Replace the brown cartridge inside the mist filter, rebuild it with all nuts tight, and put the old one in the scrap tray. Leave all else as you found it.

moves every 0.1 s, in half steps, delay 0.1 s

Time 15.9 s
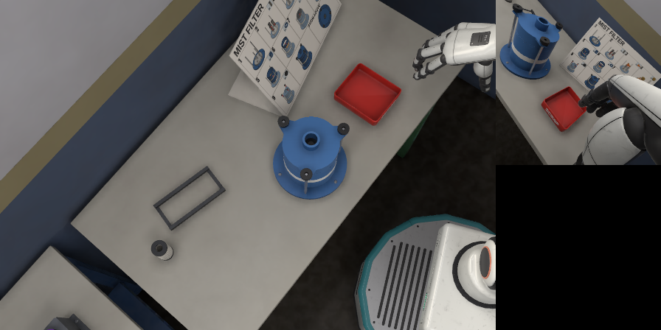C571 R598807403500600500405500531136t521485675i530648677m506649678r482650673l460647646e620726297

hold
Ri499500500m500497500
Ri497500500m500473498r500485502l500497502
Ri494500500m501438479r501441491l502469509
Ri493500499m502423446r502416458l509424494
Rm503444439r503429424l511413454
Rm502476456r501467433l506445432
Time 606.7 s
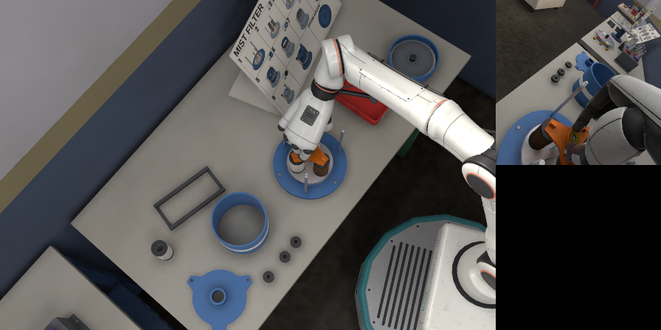C571 R510827368498600501447500415009t522546676i522587678m510564589r486561579l469560572e589738323

hold
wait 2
R502498499500500500500
hold
R502496499
Rt499510498
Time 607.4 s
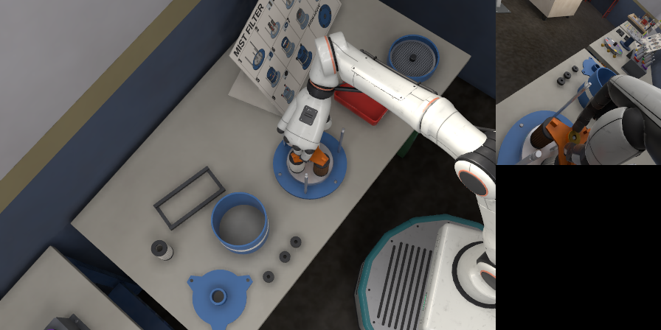C571 R510827369499600501450500413008t522546676i522587678m510564589r486561579l469560572e588739324

hold
hold
R500494500
hold
R502498499
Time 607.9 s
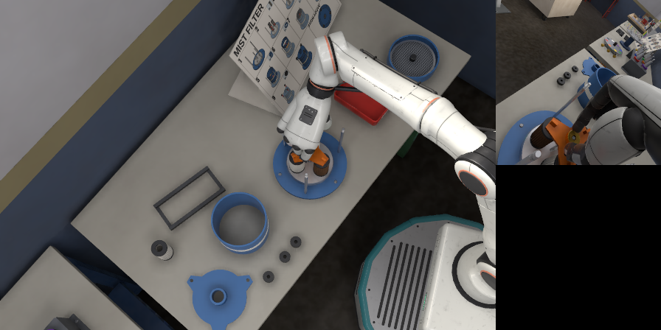C571 R510827369499600501450500413008t522546677i523587678m510564589r486561579l469560572e588739324

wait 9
R500498500
hold
hold
hold
R502498499
hold
hold
Rt501507498i501492498
Rt500502499i500497499
Rt500499500i500501500
Rt500499500i500501500
Rt500498500i500502500
Rt500498500i500502500
Rt500498500
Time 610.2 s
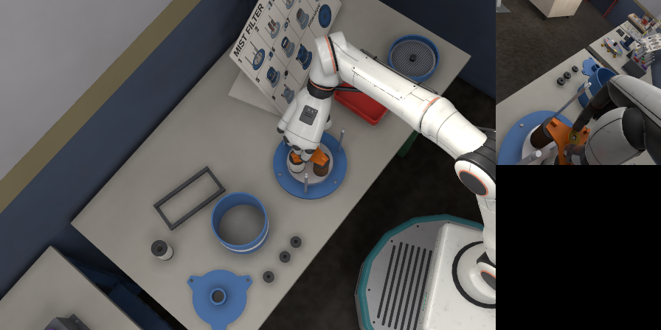C571 R510827369499600501450500413013t521543677i522590678m510564589r486561579l469560572e588739324

Rt500498500m500500503r500499502l500499502
Ri499500500m500497506r500496505l501498505
Ri499500500m500496508r500495507l502495506
Rm499500507r500498508l500499506
Rm499500506r500500506l500499503
Rr500500503l500500502
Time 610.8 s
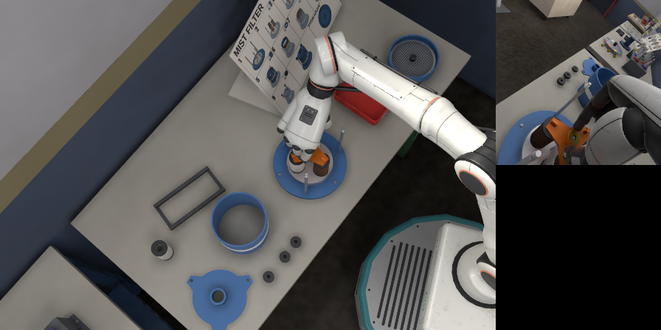C571 R510827369499600501450500413014t521542677i522591678m509561598r486557588l469556579e588739324

Rm500500503r500500503l500500502
Rm500500503r500500503l500500502
Rm500500503l501500502
Rm500500503r500500502l501500502
Rm500501503l501500502
Rl500500502
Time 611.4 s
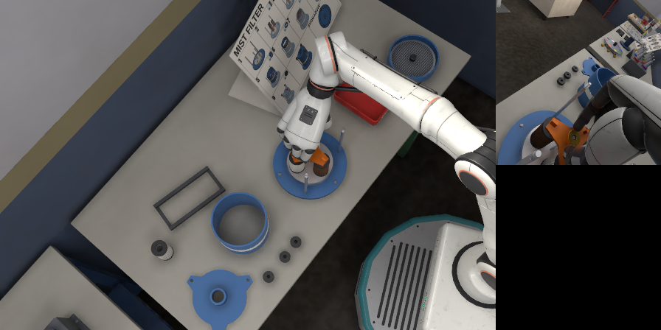C571 R510827369499600501450500413013t521542677i522591678m509561604r486557593l470556583e588739324

Rl500499502
hold
R502500499
R502502499
hold
hold
